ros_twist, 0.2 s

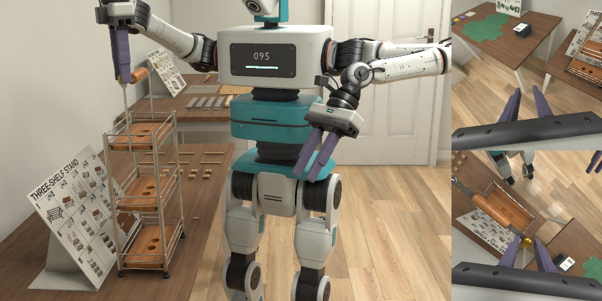R 554 -184 540, 1 1 -100, 61 79 1, 39. L 472 233 321, 57 -29 -77, -46 -89 0, 32. Base. Camera 1500 557 729, -85 -43 -31, -44 90 -4

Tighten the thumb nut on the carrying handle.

right_twist: {linear: {x: 0.000, y: 0.000, z: 0.000}, angular: {x: 0.00, y: 0.00, z: 1.06}}
right_gripper: {position: 0.039}
left_twist: {linear: {x: 0.000, y: 0.000, z: 0.000}, angular: {x: 0.00, y: 0.00, z: 0.00}}
left_gripper: {position: 0.032}
cmd_vel: {linear: {x: 0.000, y: 0.000}, angular: {z: 0.00}}
